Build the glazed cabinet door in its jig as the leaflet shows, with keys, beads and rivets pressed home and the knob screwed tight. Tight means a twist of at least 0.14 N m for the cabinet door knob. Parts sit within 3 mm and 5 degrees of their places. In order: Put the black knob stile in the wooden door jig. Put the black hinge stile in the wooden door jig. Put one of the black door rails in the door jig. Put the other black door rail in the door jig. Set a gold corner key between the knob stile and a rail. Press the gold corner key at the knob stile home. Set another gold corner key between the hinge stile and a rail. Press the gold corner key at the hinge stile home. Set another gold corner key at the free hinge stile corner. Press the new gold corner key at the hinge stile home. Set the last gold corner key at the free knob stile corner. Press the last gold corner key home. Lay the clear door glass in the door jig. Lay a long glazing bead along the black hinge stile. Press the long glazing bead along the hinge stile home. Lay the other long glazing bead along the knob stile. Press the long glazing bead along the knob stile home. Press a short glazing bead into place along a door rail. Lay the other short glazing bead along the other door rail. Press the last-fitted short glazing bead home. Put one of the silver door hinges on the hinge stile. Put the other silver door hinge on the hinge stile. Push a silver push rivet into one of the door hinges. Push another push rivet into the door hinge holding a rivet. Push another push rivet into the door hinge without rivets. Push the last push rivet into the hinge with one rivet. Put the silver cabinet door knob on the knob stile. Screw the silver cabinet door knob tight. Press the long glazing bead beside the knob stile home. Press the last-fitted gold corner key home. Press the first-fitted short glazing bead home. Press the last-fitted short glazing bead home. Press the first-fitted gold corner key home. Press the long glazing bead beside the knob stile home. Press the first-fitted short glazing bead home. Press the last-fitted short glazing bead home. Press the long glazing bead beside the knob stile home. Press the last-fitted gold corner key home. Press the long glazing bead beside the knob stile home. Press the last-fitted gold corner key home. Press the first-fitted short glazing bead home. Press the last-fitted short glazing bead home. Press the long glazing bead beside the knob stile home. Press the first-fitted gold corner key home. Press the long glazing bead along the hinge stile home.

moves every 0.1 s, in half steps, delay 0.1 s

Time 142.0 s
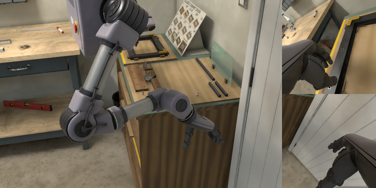C530 R545686483502600490592502539096t515488623i526605624m505606625r484606622l460602603e446636450 L479687736500600500582499443032t515476625i523429625m505430626r489460566l473462559e454629654

hold
L504498478502514499500t500497500i500502500m500503500
L508496456502526499500i500501500m500502499
L506496436502536501500t501489498i500504499m500505498r500500498l500500499
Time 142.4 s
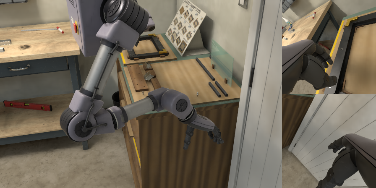C530 R545686484502600491592501539096t515488623i526605624m505606625r484606622l460602603e446636450 L480687734501600501579500438029t515475625i523430625m505431626r489460566l473462559e452630653

L508496433502538499500t500499500i500502500m500501500r500500501l500500501
L510496433502538499500t500496499m500502500r500499500l500499500
L510496433502540499500t500504501m500499501r500500501l500500501
L511494432501540498500
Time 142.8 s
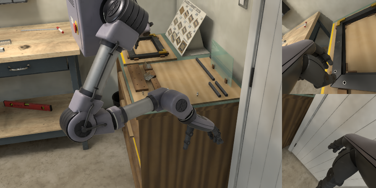C530 R545686483502600490592502539096t515488623i526605624m505606625r484606622l460602603e446636449 L482686720500600503560502420022t515470624i522433625m505434625r489459566l473462559e433633649

L509494431501540498500
L510496433501540498500
L510496433501540498500
L510496433503540497500
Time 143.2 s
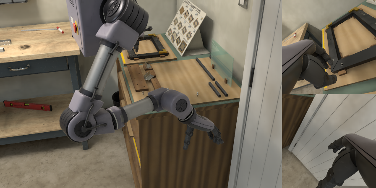C530 R545686483502600490592502539096t515488623i526605624m505606625r484606622l460602603e446636449 L484685707502600505535504407025t515473625i522433625m505433625r489460566l473462560e418630645

L510496433503540497500
L510498433501538498500
L510498433501540498500
L510498433501540498500
